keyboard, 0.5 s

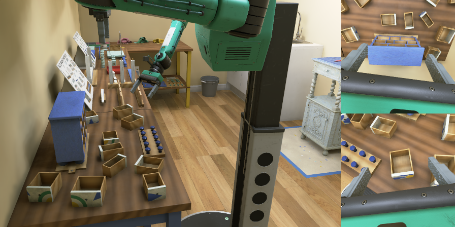R -140 469 1380, -49 64 -59, -76 0 64, 110. L -240 162 1106, 0 100 0, 7 0 -100, 110. Base. Camera 625, 0 39 92, 100 -1 0

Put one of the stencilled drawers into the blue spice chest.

R> a3 f20 s3 x10
